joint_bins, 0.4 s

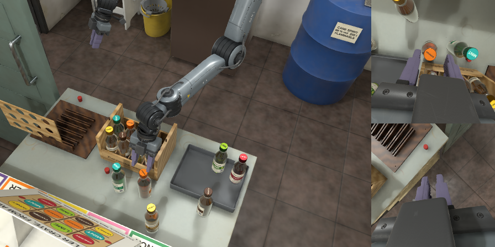R joints -11 27 -13 115 -36 -73 73, 407 -252 1125, 40 -8 -92, -21 -98 0, 15. L joints 22 8 -3 65 -1 -68 26, 616 324 1081, 31 13 -94, 40 -92 0, 46. Torso joints 788. Base. Camera 968 822 2134, -45 -40 -80, -73 68 6

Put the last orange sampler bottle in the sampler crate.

128 128 128 128 128 128 128 40 130 129 128 125 129 128 128 124 128 128 128 128
